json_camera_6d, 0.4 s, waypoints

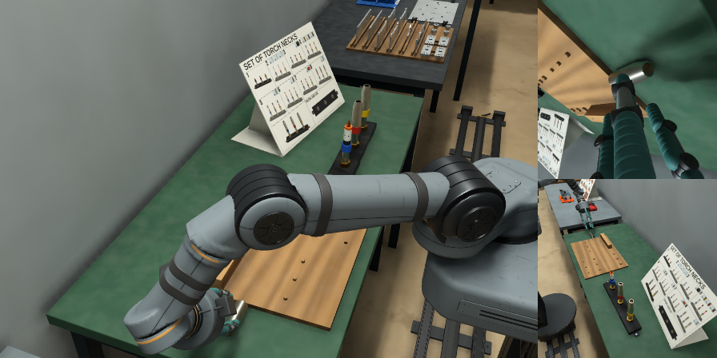R -87 259 1054, 24 19 95, -24 96 -13, 44. Base. Camera 892, 0 -82 -58
{"arm": {"position": [-0.087, 0.259, 1.054], "rotation": [0.942, 0.194, -0.275, -0.238, 0.962, -0.134], "gripper": 0.044}, "base": [0.000, 0.000, 0.000]}

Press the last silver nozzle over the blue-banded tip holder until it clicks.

{"arm": {"position": [-0.069, 0.274, 1.105], "rotation": [0.939, 0.198, -0.281, -0.243, 0.960, -0.136], "gripper": 0.044}, "base": [0.000, 0.000, 0.000]}
